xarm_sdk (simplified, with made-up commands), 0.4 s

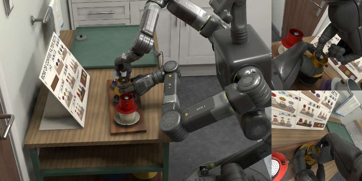R 513 -133 155, 0 0 -100, 71 -70 0, 8, tips 14 31 124, 15 63 126, 7 44 70, -10 41 63, -22 40 56. L 511 -131 118, 75 -51 -41, -56 -83 0, 51, tips 15 -13 124, 24 -79 125, 7 -79 125, -10 -43 56, -22 -42 51. Base. Camera 564 1388 1099, -6 -83 -56, -100 8 -2
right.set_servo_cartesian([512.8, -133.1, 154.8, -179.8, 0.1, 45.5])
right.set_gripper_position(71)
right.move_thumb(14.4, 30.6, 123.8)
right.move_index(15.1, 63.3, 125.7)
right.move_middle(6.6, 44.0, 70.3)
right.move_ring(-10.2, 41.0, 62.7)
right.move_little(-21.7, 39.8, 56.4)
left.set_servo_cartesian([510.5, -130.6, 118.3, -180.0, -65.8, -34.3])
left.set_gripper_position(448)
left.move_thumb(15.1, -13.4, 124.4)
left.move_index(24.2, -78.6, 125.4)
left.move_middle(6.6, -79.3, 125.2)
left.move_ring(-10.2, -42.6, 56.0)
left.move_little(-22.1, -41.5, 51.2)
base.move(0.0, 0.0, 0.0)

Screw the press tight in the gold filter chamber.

right.set_servo_cartesian([512.1, -132.8, 155.0, -179.9, -0.2, 96.7])
right.set_gripper_position(73)
right.move_thumb(15.4, 30.6, 124.8)
right.move_index(14.7, 63.1, 125.6)
right.move_middle(6.6, 44.4, 73.2)
right.move_ring(-10.2, 40.5, 65.8)
right.move_little(-20.8, 39.3, 58.6)
left.set_servo_cartesian([510.7, -130.7, 118.0, -180.0, -65.8, -34.2])
left.set_gripper_position(317)
left.move_thumb(16.4, -43.3, 117.6)
left.move_index(22.6, -64.5, 123.2)
left.move_middle(6.1, -65.1, 121.9)
left.move_ring(-10.7, -42.1, 56.4)
left.move_little(-21.4, -41.7, 51.8)
base.move(0.0, -0.2, 0.0)
